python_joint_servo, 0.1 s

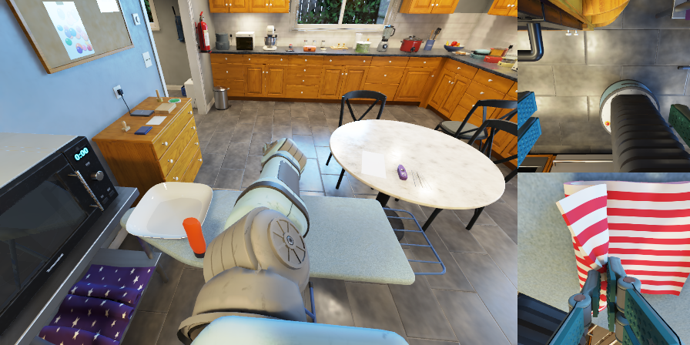R joints -50 76 32 -47 73 -18, 18 -647 967, -5 27 -96, -86 -50 -9, 5. L joints 69 0 46 0 -115 0, 552 212 1132, 0 0 -100, 0 -100 0, 120. Torso joints 501. Camera 27 -86 1592, 7 -78 -62, -100 -8 0
right.servo_j([-0.866, 1.325, 0.553, -0.828, 1.280, -0.323])
right.gripper.move(0.005)
left.servo_j([1.198, 0.000, 0.804, 0.001, -2.003, 0.000])
left.gripper.move(0.120)
torso.move(0.501)

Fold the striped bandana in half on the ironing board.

right.servo_j([-0.850, 1.274, 0.526, -0.914, 1.183, -0.329])
right.gripper.move(0.004)
left.servo_j([1.198, -0.001, 0.804, 0.000, -2.002, 0.000])
